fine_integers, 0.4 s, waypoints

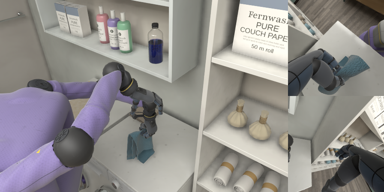R 490 73 510, 0 0 -100, 100 0 0, 83, tips 17 -11 104, 26 92 107, 7 92 107. L 473 298 187, -44 46 -78, -53 57 63, 5, tips 16 -15 106, 26 -36 104, 7 -36 104. Camera 478 -628 1062, 1 82 -57, 100 -4 -5
48981,7313,50983,22205,22209,-22,8260,1666,-1083,10422,2632,9175,10657,718,9175,10657,47283,29808,18728,10025,-25535,-9035,502,1569,-1536,10556,2632,-3597,10396,718,-3600,10398

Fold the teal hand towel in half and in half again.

48995,7297,50980,22205,22208,-21,8260,1666,-1082,10422,2632,9174,10657,718,9174,10657,47275,29812,18745,10017,-25514,-9073,0,1971,-5196,9245,2632,-2000,9292,718,-2820,9962
